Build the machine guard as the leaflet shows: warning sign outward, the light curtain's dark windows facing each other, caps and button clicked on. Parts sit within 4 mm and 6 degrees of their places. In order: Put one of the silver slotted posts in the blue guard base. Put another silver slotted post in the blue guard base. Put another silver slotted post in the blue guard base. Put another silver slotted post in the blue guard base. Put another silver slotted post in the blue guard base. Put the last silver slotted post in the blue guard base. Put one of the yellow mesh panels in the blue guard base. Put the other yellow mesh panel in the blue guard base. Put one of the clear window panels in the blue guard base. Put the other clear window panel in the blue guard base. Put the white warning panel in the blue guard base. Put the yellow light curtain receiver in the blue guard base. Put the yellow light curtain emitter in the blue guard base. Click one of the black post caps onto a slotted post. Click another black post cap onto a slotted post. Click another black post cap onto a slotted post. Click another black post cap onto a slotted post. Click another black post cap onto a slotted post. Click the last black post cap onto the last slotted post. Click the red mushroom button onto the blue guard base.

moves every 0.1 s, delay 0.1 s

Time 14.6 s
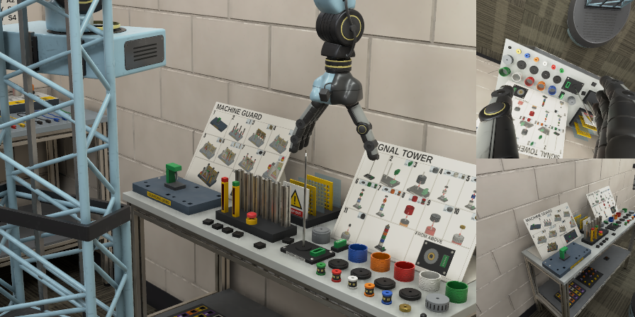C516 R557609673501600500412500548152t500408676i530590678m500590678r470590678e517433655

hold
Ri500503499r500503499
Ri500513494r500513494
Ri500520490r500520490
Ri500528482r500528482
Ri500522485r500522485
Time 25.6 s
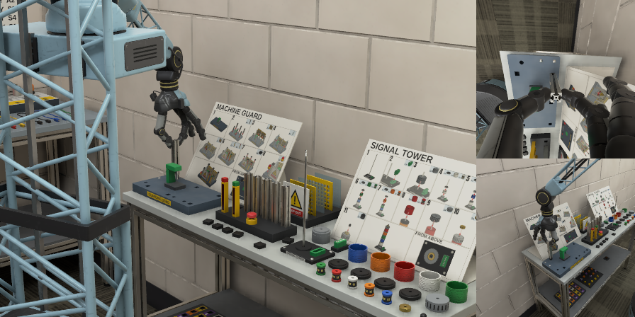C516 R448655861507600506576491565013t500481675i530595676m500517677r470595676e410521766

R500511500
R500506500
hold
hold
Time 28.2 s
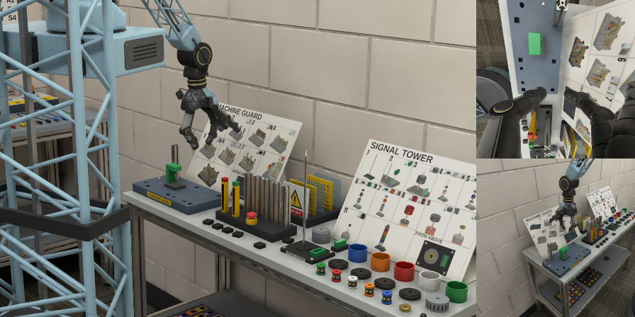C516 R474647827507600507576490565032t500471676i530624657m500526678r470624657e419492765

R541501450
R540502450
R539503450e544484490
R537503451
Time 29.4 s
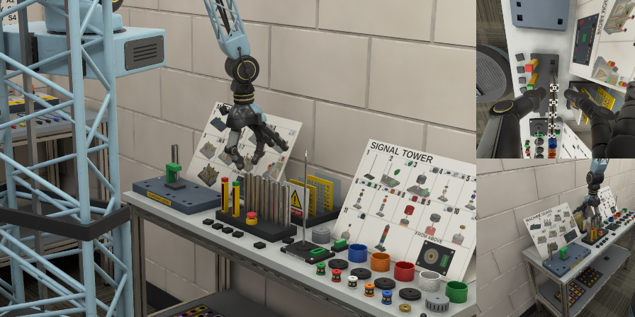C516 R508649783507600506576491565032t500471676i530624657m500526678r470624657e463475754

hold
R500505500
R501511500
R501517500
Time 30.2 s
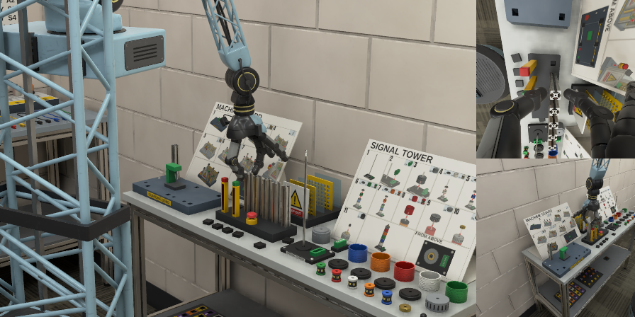C516 R508658784507600506576491565027t500474676i530624657m500524678r470624657e465483755

Rt500505500m500494500
Rt500502499m500496499
Rt500511496i500496504m500483493r500496504
Rt500519492i500493506m500471486r500493506
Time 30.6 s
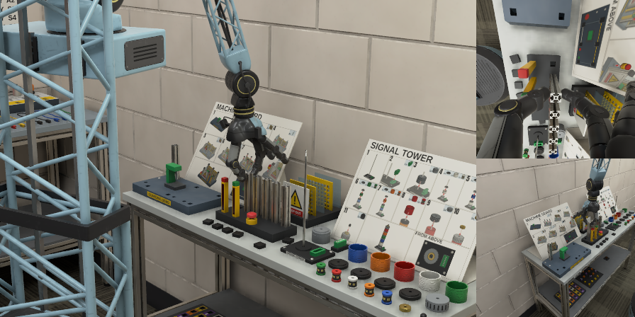C516 R508659784507600506576490564017t500478676i530624657m500519678r470624657e466484755

Rt500521491i500493506m500470485r500493506
R500498500i500492506m500472487r500492506
R500494500t500519492i500492506r500492506
R500489500i500492506m500473487r500492506
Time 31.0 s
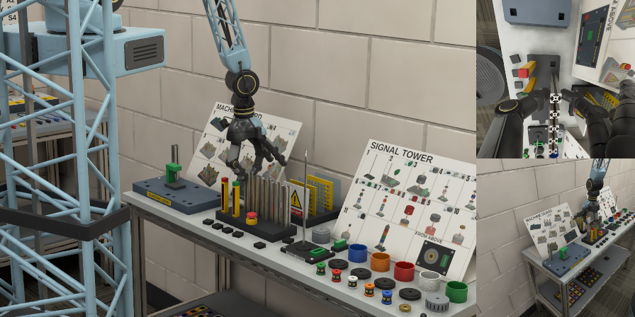C516 R508659784507600506576490564014t500480675i530615665m500517677r470615665e466483755

R500482500t500518493i500492505r500492505
R500476501i500492505m500474488r500492505e487482500
R496473503t500517493i500493504r500493504e481480501
R489474507i500493504r500493504e477482502
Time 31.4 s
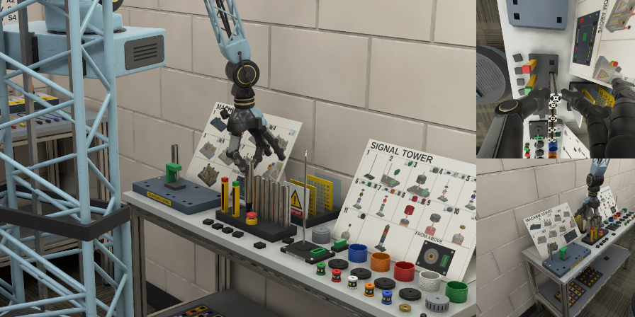C516 R508651784507600507576490564014t500480675i530606671m500517677r470606671e464478754

R482475514e470483503
R473475521i500495502m500475488r500495502e460485506
R463476529e448489509
R454477536i500496501m500475489r500496501e440492509
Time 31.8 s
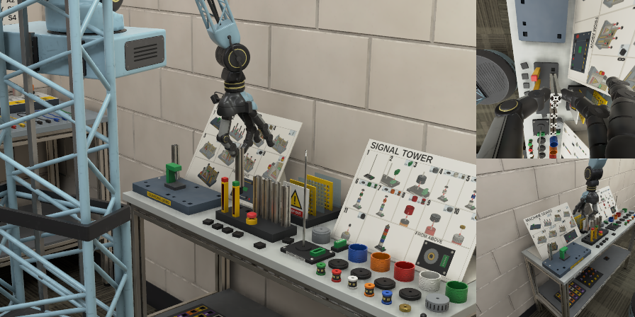C516 R497639792507600507576490564014t500480675i530599675m500517677r470599675e447469756

R450479538i500496502r500496502e438496508
R450480538e441500506
R451482538499500500500e445501503
R451485538e449505502
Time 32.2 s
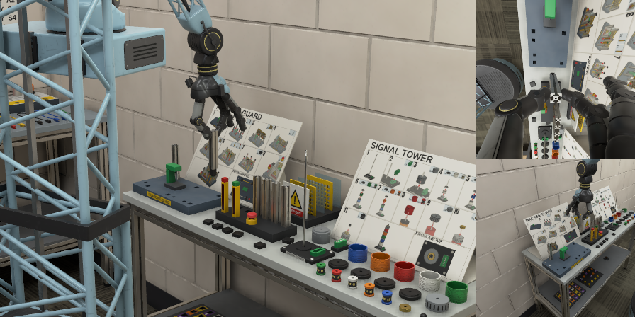C516 R476631808507600506576491564014t500480675i530595676m500517677r470595676e422468758

R450488538
R450492538
R451495538
R451500538
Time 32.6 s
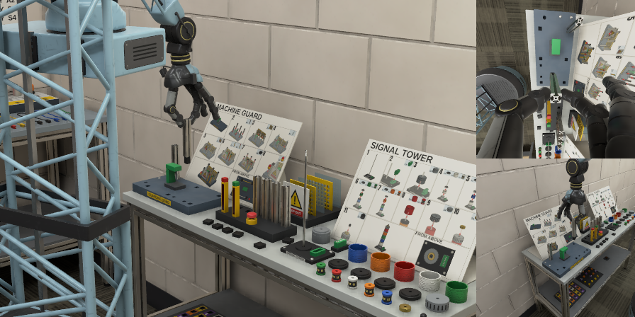C516 R458627822507600506576491564014t500480675i530595676m500517677r470595676e408470759

R451506539e466528503
R452512537500499500500e469533503
R458520532e478535504
R467526525e487535505
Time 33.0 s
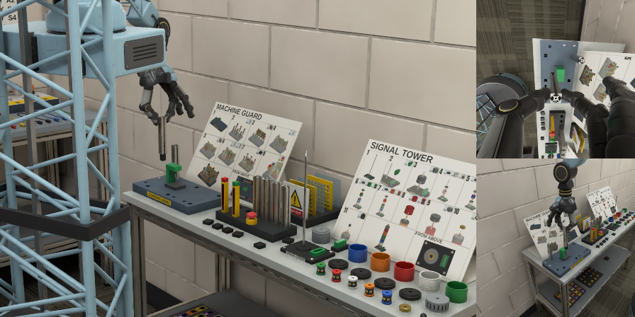C516 R437630838507600505576492565014t500480675i530595676m500517677r470595677e394482760

R479529516e494533506
R488528510t500516493m500476489e499528505
R495522505501500501500e502520504
R499516501
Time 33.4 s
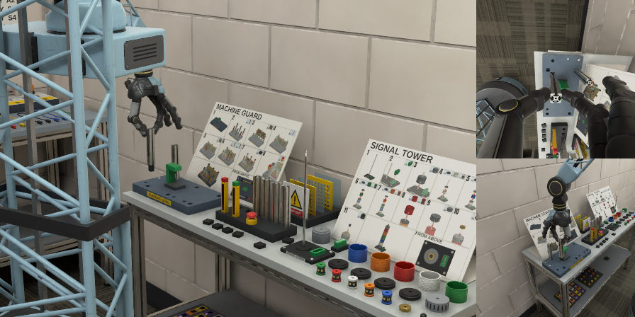C516 R428642845507600505576492565014t500480675i530595676m500517677r470595677e389496762

R501508499m500475489
hold
R501499500
hold
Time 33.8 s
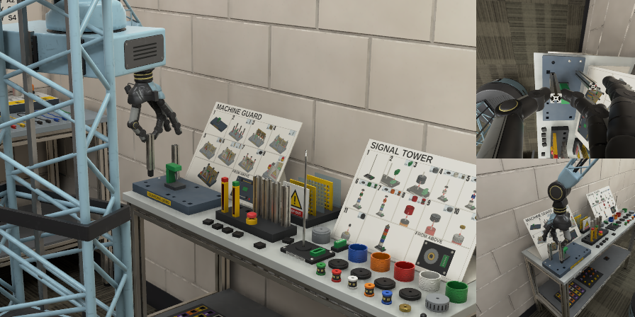C516 R428645845506600505576492565014t500480675i530595677m500517677r470595677e390499762

hold
hold
R498504497
R495510495
R493514493
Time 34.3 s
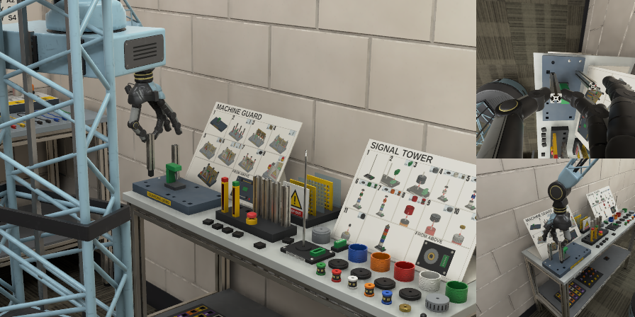C516 R428646845506600505576492565014t500480675i530595677m500517677r470595677e390499762

R494515494
R497514495
R499512498
R500512500
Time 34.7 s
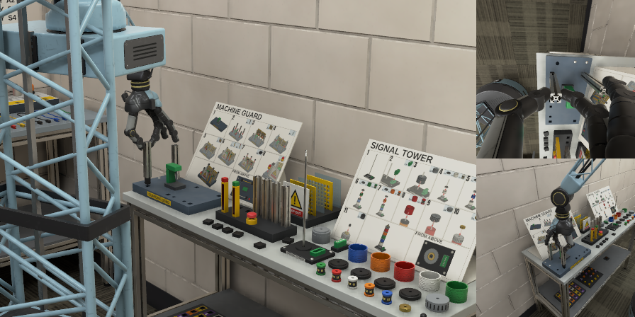C516 R426652842506600505576492565014t500480675i530595677m500517677r470595677e389503762

R500513500
R501513500
R501511500
R500506500
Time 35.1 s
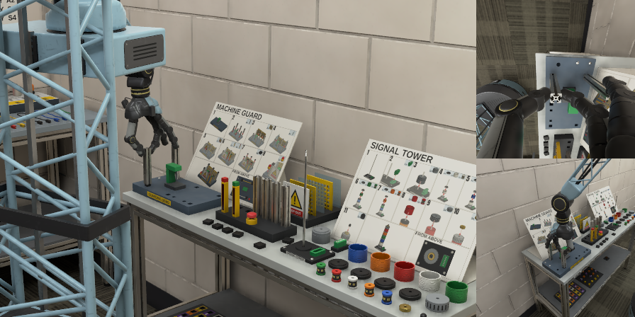C516 R426658842506600505576492565014t500480675i530595677m500517677r470595677e390507763

hold
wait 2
Rt500513495m500481492
Rt500504499m500493498
R500499499t500499500m500500501
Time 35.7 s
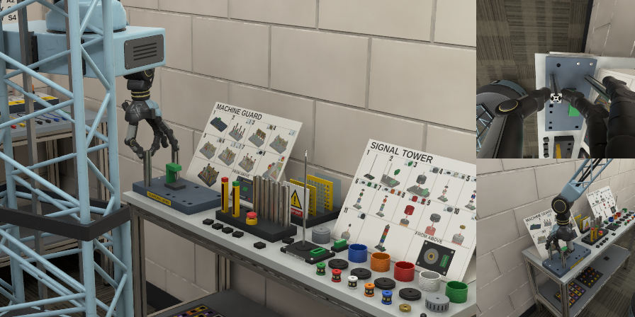C516 R426659842506600505576492565014t500480675i530595677m500517677r470595677e390508763

Rm500501500
Rt500499500
R500499500m500500499
R500495500t500497499m500502499
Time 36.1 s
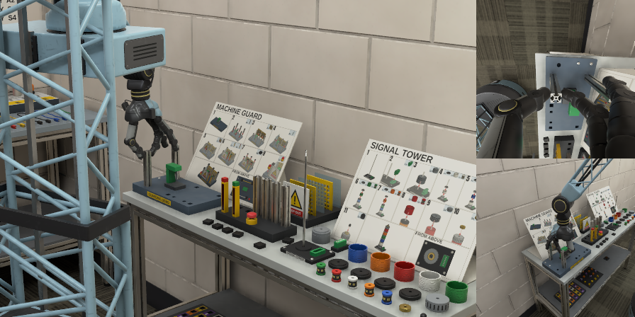C516 R426659842506600505576492565018t500478675i530595677m500520678r470595677e390508763

R501490500t500495499m500504499
R501484500
R501481500t500498500i500504498m500502500r500504498
R504482497t500497501i500516491m500504501r500516491
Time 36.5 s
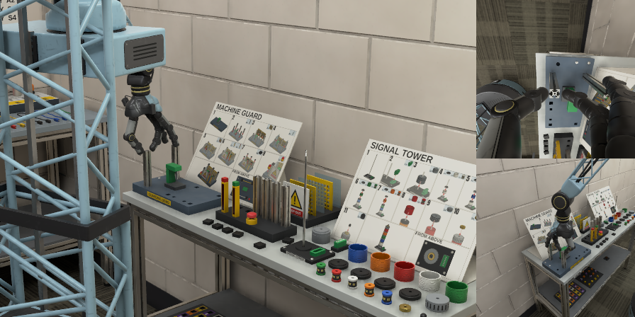C516 R426654842506600506576492565025t500474675i530595676m500523677r470595676e390505763

R508484493t500497501i500519489r500519489
R517488487i500519488r500519488e504484499
R526491482i500515490r500515490
R536493474i500511491m500501500r500511491
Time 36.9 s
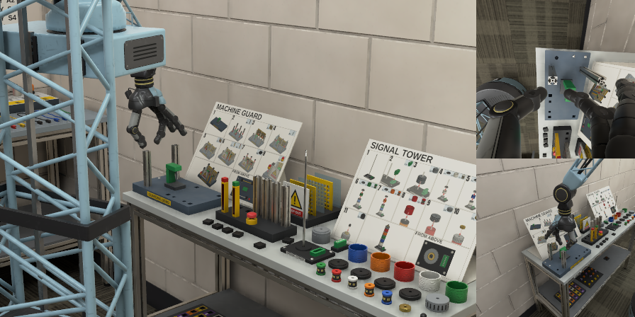C516 R431648838506600506576492565031t500472675i530615665m500526678r470615665e391497762

R543494468i500507494r500507494
R549497463i500504496r500504496
R550498463e536481502
R551499462
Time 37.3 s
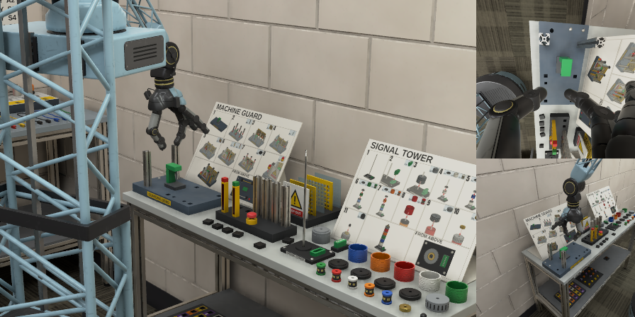C516 R452646823506600506576492565032t500472675i530624657m500527678r470624657e406485763

R551500462
R552501462500500499500
R551502461
R550502462
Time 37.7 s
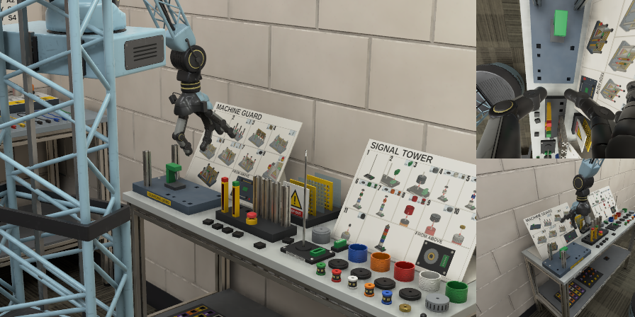C516 R471647809507600506576491565032t500472676i530624657m500527678r470624657e421480762

R551502462500501500500e554490492
R552503462e555491489
R551503462e557494487
R549503462500500500500e556495484
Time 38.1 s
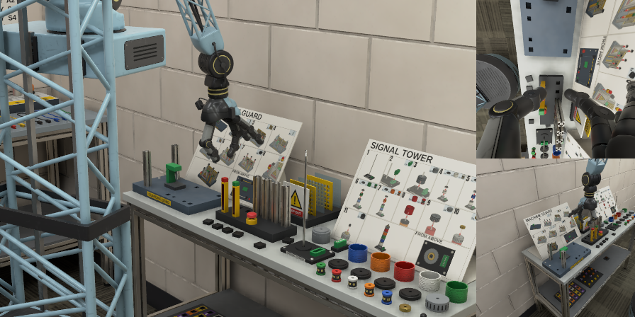C516 R492648793507600506576490564032t500472676i530624657m500527678r470624657e444475759

R546503465e552496483
R538503470e543498484
R531501478e533499487
R520501485e521500491
